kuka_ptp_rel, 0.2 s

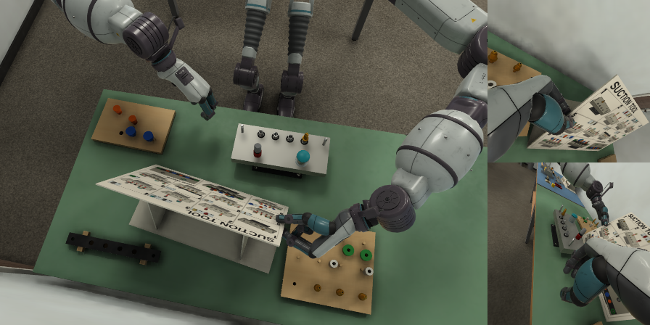R joints 123 68 -80 132 89 -59 8, 576 -148 899, 0 0 -100, 53 85 0, 32, tips 21 32 153, 34 84 155, 9 85 154. L joints -51 130 79 81 149 -41 40, 884 138 943, -23 -95 -21, -86 10 51, 0, tips 22 -51 153, 25 -68 155, 9 -56 79. Torso joints 276. Base. Camera 1052 104 1772, -35 -10 -93, -19 98 -3

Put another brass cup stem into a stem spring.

R: PTP_REL {A1 0.03, A2 0.00, A3 0.01, A4 0.05, A5 -0.03, A6 -0.02, A7 0.06}
R: GRIP(32.4)
L: PTP_REL {A1 0.14, A2 -0.16, A3 -0.07, A4 0.24, A5 -0.05, A6 0.20, A7 0.20}
